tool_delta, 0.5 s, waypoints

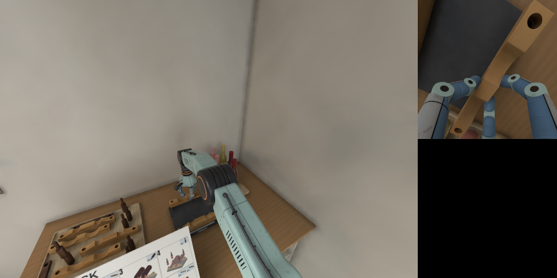R -111 670 628, 3 100 -10, -46 10 88, 30, tips 0 -18 148, 20 16 148, -20 16 148. Base. Camera 743, 0 44 90, 100 0 0

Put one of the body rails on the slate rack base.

R500501512500500500486t500526486i489479491m510479491
